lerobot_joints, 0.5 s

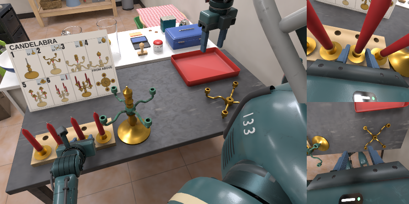R joints 133 61 -114 112 -66 96 -112, 390 -279 297, 0 0 -100, -34 -94 0, 60. L joints 24 45 -36 100 49 -38 1, 569 210 45, 71 -42 -57, -51 -86 0, 46. Torso joints 382. Base. Camera 91 284 635, 52 -48 -71, -70 -72 -3
{"right_j1.pos": 133.1, "right_j2.pos": 60.5, "right_j3.pos": -113.9, "right_j4.pos": 112.1, "right_j5.pos": -66.0, "right_j6.pos": 95.9, "right_j7.pos": -111.7, "right_grip.pos": 55, "left_j1.pos": 24.3, "left_j2.pos": 45.3, "left_j3.pos": -35.6, "left_j4.pos": 99.5, "left_j5.pos": 49.3, "left_j6.pos": -38.4, "left_j7.pos": 1.0, "left_grip.pos": 42, "t1.pos": 381.9, "forward.pos": 0.0, "left.pos": 0.0, "turn_left.pos": 0.0}

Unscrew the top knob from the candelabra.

{"right_j1.pos": 131.7, "right_j2.pos": 56.2, "right_j3.pos": -113.0, "right_j4.pos": 111.0, "right_j5.pos": -64.9, "right_j6.pos": 94.0, "right_j7.pos": -106.7, "right_grip.pos": 55, "left_j1.pos": 21.2, "left_j2.pos": 48.6, "left_j3.pos": -34.2, "left_j4.pos": 103.3, "left_j5.pos": 49.6, "left_j6.pos": -37.6, "left_j7.pos": 2.3, "left_grip.pos": 42, "t1.pos": 381.9, "forward.pos": 0.0, "left.pos": 0.0, "turn_left.pos": 0.0}
